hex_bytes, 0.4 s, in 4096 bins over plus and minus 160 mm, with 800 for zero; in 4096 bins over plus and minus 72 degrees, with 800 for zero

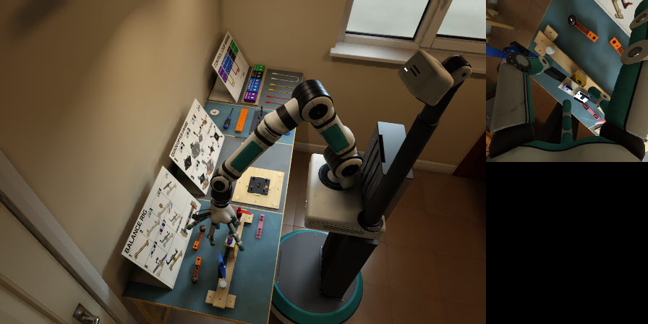R -80 1153 627, -6 94 -33, 43 32 84, 82, tips 0 -49 147, 113 -36 129, 29 39 146, -29 40 147, -113 -37 129. Base. Camera 1378, 1 76 65, 100 -1 0

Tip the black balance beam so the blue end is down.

75E5C09658008008007BA800800800800800800800800800800800800800800800800800800
